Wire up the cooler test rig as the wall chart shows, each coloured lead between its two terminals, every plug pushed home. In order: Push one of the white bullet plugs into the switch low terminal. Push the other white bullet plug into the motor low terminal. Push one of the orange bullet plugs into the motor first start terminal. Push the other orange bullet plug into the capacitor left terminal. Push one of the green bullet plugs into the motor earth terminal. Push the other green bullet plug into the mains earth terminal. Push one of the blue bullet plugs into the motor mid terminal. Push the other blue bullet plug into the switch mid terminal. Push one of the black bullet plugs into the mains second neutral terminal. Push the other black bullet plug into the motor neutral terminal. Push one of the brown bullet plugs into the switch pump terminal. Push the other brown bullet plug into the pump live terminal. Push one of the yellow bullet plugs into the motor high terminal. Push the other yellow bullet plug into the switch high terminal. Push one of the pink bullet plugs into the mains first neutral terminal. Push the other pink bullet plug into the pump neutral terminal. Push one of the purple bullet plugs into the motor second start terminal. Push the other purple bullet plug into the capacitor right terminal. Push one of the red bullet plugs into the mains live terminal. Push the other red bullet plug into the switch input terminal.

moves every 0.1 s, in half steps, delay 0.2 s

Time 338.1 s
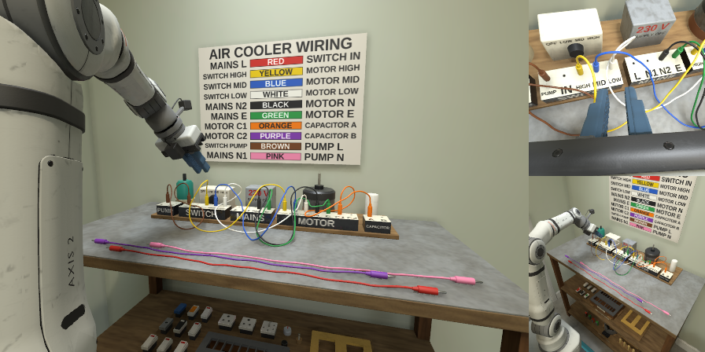C508 R461520427537575556591482464017e455474304

R575506456472476489500
R575506456472476489500
R575504456473476488500
R575504456473476488500
R573506457472476489500
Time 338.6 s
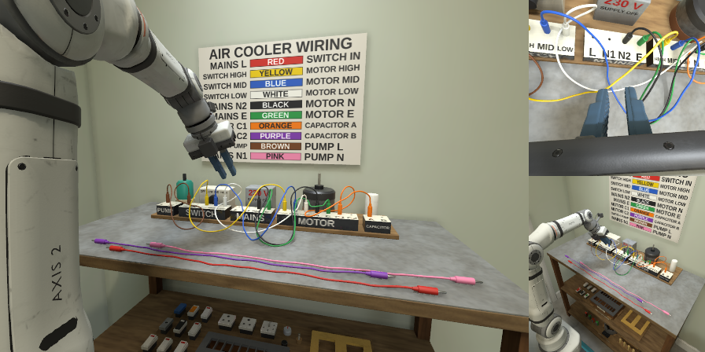C508 R480522415533584543594468491017e457474298

R575506456472476489500
R575504456472476489500
R575504456472476489500
R575504456472476489500
R575504456473476488500
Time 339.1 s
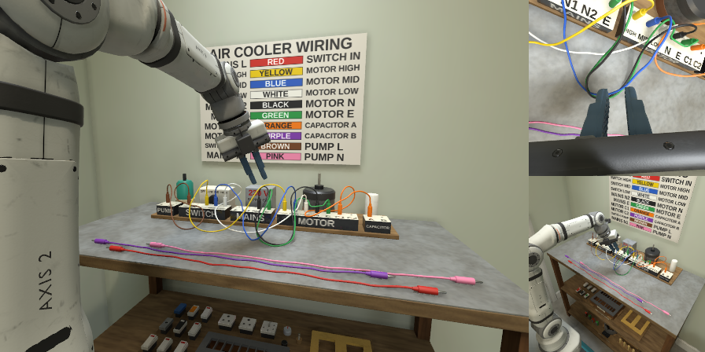C508 R500523404533590529590460520017e459474297

R575504456473476488500
R575504456471476487500
R575504456472476489500
R575504456472476489500
R576502454472476489500
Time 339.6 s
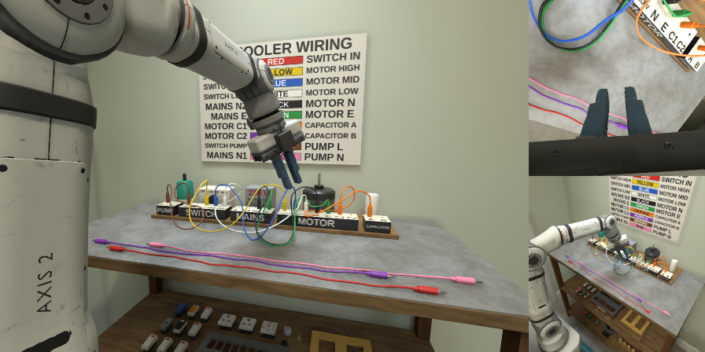C508 R519524393537592514578461549017e461474299

R577502457473476488500
R577502457473476488500
R575504456473476488500
R577504457472476489500
R578504455472476489500
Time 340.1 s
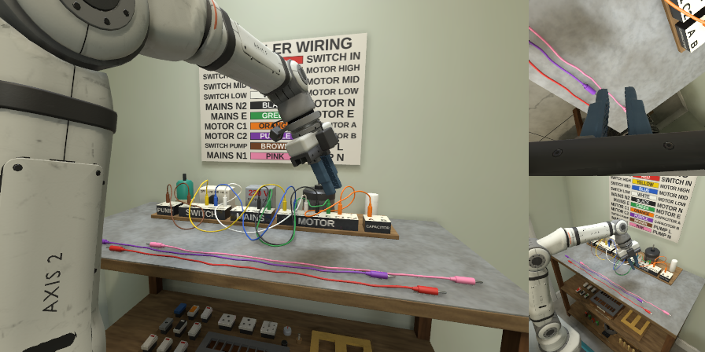C508 R539524381544590501561470573017e464474302

R580502456473476488500
R577504457473476488500
R579510458472476489500
R579524458472476489500
R575546461476478490500
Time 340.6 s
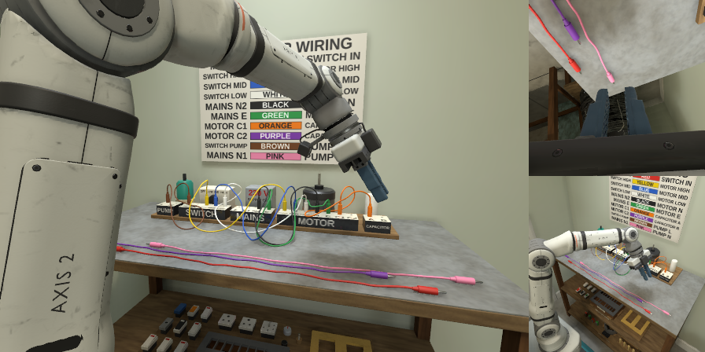C508 R559525370553584490541485590017e469475304

R567568468481484492500
R550582479489490494500
R533584488495494497500
R517572493
R512556495
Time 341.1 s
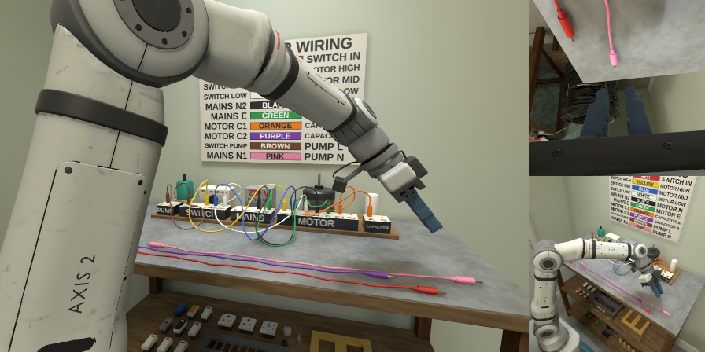C508 R578539362561578484525501597017e475477307

R505532498
hold
hold
hold
R514506494498500499500
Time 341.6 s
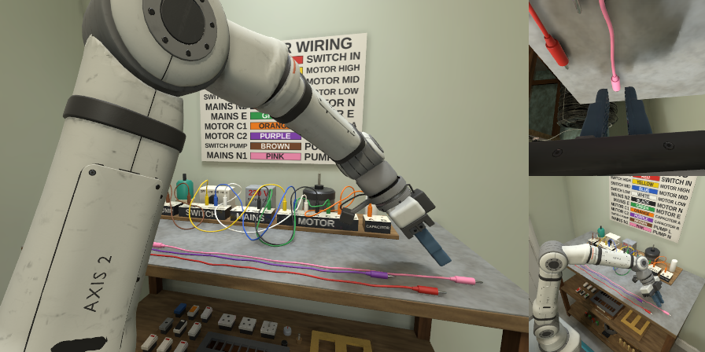C508 R580551361561577484524502597017e479478310

R531514489
R540524489
R537524490
R526524493
R516520495
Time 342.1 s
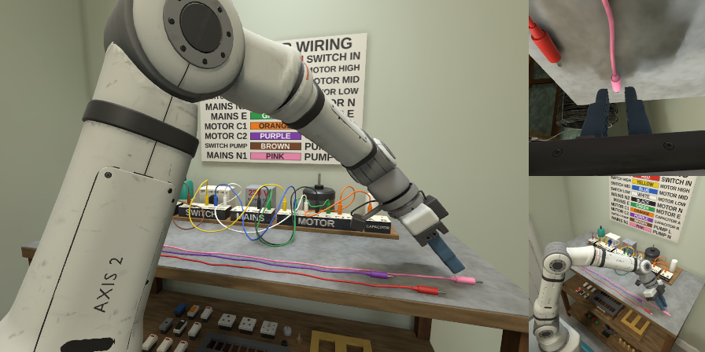C508 R586554359562577483524502597017e482479311

R505516498501500498500
R501512498
hold
hold
hold
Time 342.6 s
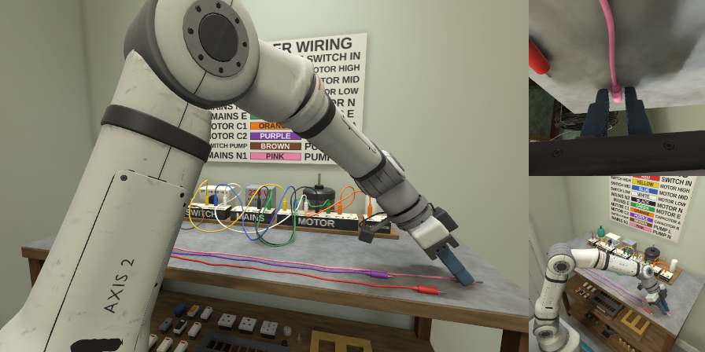C508 R589558358562577483524502597017e485480313

R499500502500500500483
hold
R500500500
hold
hold
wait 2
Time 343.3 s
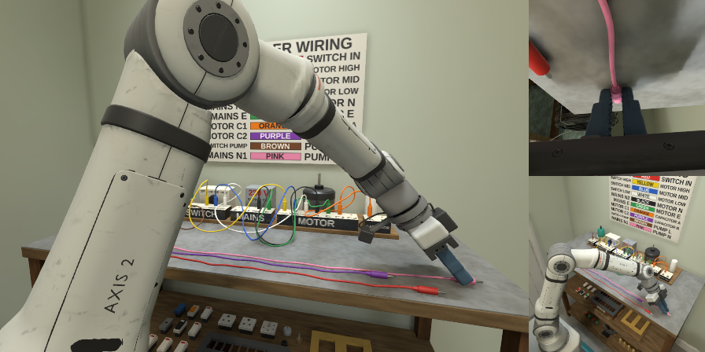C508 R589558358562577483524502597010e485480313

hold
R500472500
R499444502503500499500
R498418508513500498500
R497412519523500494500
R489414528532500492500
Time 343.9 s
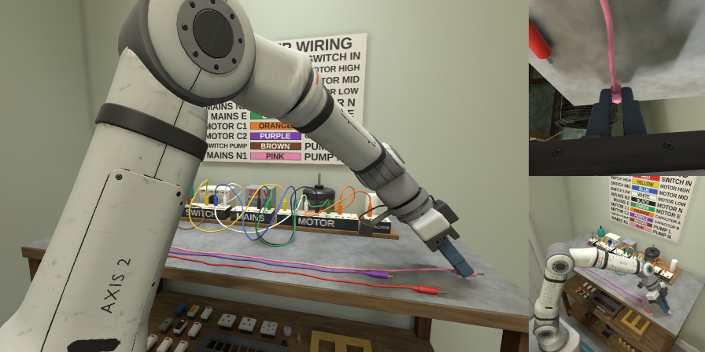C508 R589553358562577484524501597010e484479312

R484424539535500489500
R478432550537500490500
R472436557539500491500
R460440563539500491500
R450444564539498491500
